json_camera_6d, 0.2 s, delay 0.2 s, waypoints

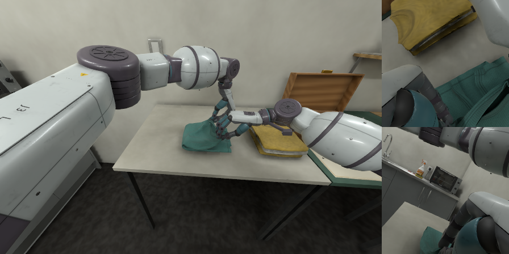R 137 41 559, -54 68 50, -82 -56 -11, 0, tips 20 53 151, 27 69 155, 5 65 153. L 131 -47 689, -55 67 50, -83 -42 -36, 0, tips 20 -49 154, 27 -66 155, 6 -64 154. Base. Head 3 35. Camera 444, 0 -82 -57
{"right": {"position": [0.137, 0.041, 0.559], "rotation": [-0.206, 0.472, -0.857, -0.817, -0.565, -0.114], "gripper": 0.000, "thumb": [0.020, 0.053, 0.151], "index": [0.027, 0.069, 0.155], "middle": [0.005, 0.065, 0.153]}, "left": {"position": [0.131, -0.047, 0.689], "rotation": [0.033, 0.611, -0.791, -0.834, -0.419, -0.359], "gripper": 0.000, "thumb": [0.020, -0.049, 0.154], "index": [0.027, -0.066, 0.155], "middle": [0.006, -0.064, 0.154]}, "base": [0.000, 0.000, 0.000], "head": [0.052, 0.613]}

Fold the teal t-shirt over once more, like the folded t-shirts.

{"right": {"position": [0.147, 0.052, 0.565], "rotation": [-0.209, 0.472, -0.856, -0.825, -0.555, -0.105], "gripper": 0.000, "thumb": [0.025, 0.078, 0.140], "index": [0.029, 0.048, 0.146], "middle": [0.006, 0.059, 0.150]}, "left": {"position": [0.139, -0.038, 0.695], "rotation": [0.031, 0.619, -0.785, -0.809, -0.445, -0.383], "gripper": 0.000, "thumb": [0.026, -0.084, 0.138], "index": [0.029, -0.043, 0.145], "middle": [0.007, -0.055, 0.149]}, "base": [0.000, 0.000, 0.000], "head": [0.052, 0.613]}
